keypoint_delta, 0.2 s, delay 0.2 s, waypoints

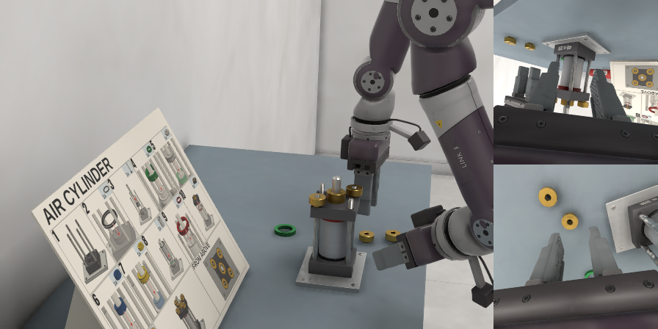R 210 556 1308, -1 100 0, -39 -1 -92, 34. L 223 545 1085, -44 57 69, -85 0 -53, 42. Base. Camera 633, 0 35 94, 100 -1 0

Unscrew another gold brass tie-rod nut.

R492417467500500500501500499 L500500500 B500500500
